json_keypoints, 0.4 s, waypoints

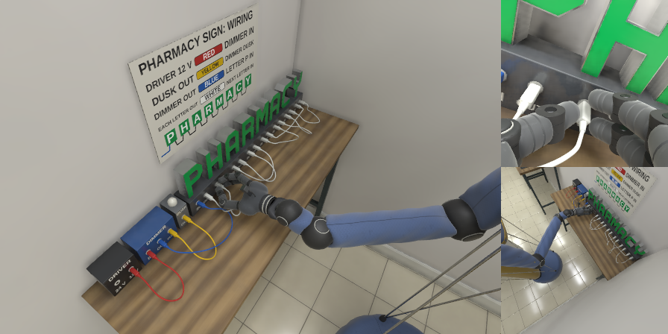R 840 10 875, 96 -6 -26, 3 -95 32, 8, tips 0 -16 176, 15 13 177, -15 16 178. Base. Camera 427 470 1608, 38 -58 -72, -83 -56 1
{"arm": {"points": [724.2, 17.4, 906.9, 839.3, 23.7, 870.7, 840.2, -2.9, 879.6], "thumb": [0.0, -16.2, 176.1], "index": [15.2, 12.9, 177.3], "middle": [-15.2, 15.7, 178.1]}, "base": [0.0, 0.0, 0.000]}

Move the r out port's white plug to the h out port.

{"arm": {"points": [712.2, 16.6, 919.5, 827.4, 25.6, 882.7, 828.4, -6.9, 894.0], "thumb": [0.0, -19.2, 176.6], "index": [15.2, 17.3, 177.8], "middle": [-15.2, 17.1, 177.7]}, "base": [-0.8, 0.4, 0.000]}
